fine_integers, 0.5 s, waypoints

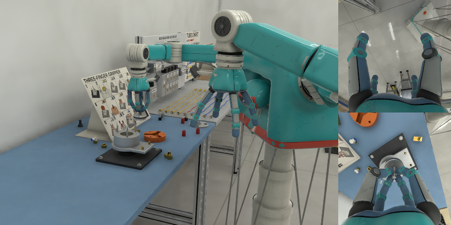R 485 -203 187, -5 -4 -100, 26 96 -5, 6, tips 0 -12 123, 11 0 123, 0 7 122, -8 0 122. L 338 366 305, 0 0 -100, 0 -100 0, 126, tips 0 73 123, 73 0 123, 0 -73 123, -73 0 123. Base. Camera 598 1110 536, -17 -95 -26, -99 16 3
48549,-20349,18736,-4101,-30683,649,570,0,-1226,12267,1068,0,12332,0,684,12227,-789,0,12243,33836,36558,30476,-31411,-3,10,12610,0,7272,12312,7279,0,12309,0,-7280,12308,-7279,0,12309,0,0,0

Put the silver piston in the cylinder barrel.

53851,-18762,14555,-4103,-30584,880,0,0,454,11198,-1482,-250,10532,200,-1313,10833,1211,-250,10843,33855,36580,30459,-31419,-5,36,12610,0,7274,12311,7281,0,12308,0,-7280,12308,-7279,0,12308,-14,-1,-6
